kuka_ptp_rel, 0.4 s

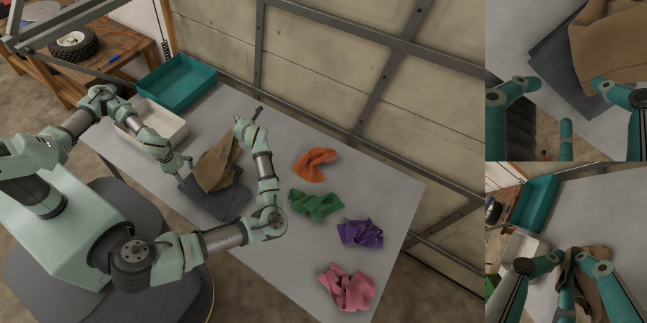R joints 67 33 -61 88 -118 59 -41, 664 -57 1119, 47 67 -58, -10 -61 -78, 1, tips 0 -10 148, 4 5 148, -6 5 147. L joints 80 28 -101 125 -147 90 67, 406 47 972, 20 -16 -97, 97 -14 22, 70, tips 0 43 147, 37 -21 147, -37 -21 146. Torso joints 487. Base. Camera 66 -508 1959, 45 33 -83, 58 -81 0

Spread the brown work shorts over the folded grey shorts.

R: PTP_REL {A1 -0.14, A2 0.01, A3 0.00, A4 0.02, A5 -0.03, A6 -0.12, A7 -0.01}
R: GRIP(7.9)
L: PTP_REL {A1 0.65, A2 -12.03, A3 -11.89, A4 -4.20, A5 -14.83, A6 1.23, A7 8.90}
L: GRIP(70.9)
SET_torso({t1 1.3})
